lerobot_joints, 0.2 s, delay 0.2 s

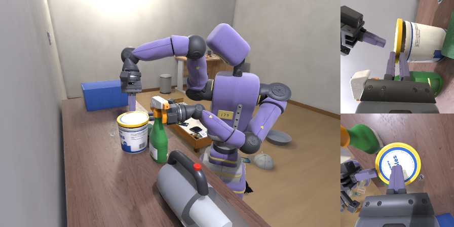R joints 154 -6 110 98 -122 -80 76, 351 -348 163, 32 15 -94, 41 -91 0, 0. L joints 61 -17 -75 100 -6 -49 138, 313 -291 122, 48 -88 -5, -2 4 -100, 8. Torso joints 199. Camera 903 -52 413, -88 -25 -40, -28 96 3
{"right_j1.pos": 154.3, "right_j2.pos": -5.5, "right_j3.pos": 110.3, "right_j4.pos": 97.8, "right_j5.pos": -121.9, "right_j6.pos": -80.3, "right_j7.pos": 76.2, "right_grip.pos": 0, "left_j1.pos": 61.2, "left_j2.pos": -16.8, "left_j3.pos": -74.9, "left_j4.pos": 99.6, "left_j5.pos": -5.7, "left_j6.pos": -49.2, "left_j7.pos": 137.8, "left_grip.pos": 12, "t1.pos": 198.7}

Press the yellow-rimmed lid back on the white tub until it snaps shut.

{"right_j1.pos": 152.5, "right_j2.pos": -5.3, "right_j3.pos": 111.5, "right_j4.pos": 101.1, "right_j5.pos": -119.6, "right_j6.pos": -77.3, "right_j7.pos": 73.1, "right_grip.pos": 0, "left_j1.pos": 59.8, "left_j2.pos": -16.7, "left_j3.pos": -75.5, "left_j4.pos": 98.6, "left_j5.pos": -7.1, "left_j6.pos": -47.8, "left_j7.pos": 138.0, "left_grip.pos": 1, "t1.pos": 198.7}
